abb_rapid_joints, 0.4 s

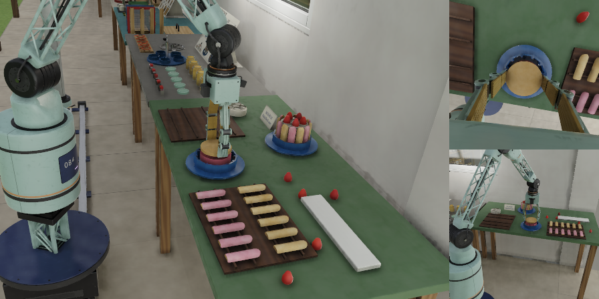R joints 5 29 109 0 41 -38, 728 -57 85, 0 0 -100, 55 -84 0, 102. Torso joints 15. Base. Camera 1003 -1291 743, -17 86 -47, 97 23 7
MoveAbsJ [4.6,29.3,109.5,-0.2,41.2,-37.8], vmax, fine, tool0;
g_MoveTo 102.1;
Set_torso [15.0];
Set_base [0.0,0.0,0.0];

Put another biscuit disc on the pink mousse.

MoveAbsJ [4.5,29.8,109.6,-0.2,40.6,-37.7], vmax, fine, tool0;
g_MoveTo 100.0;
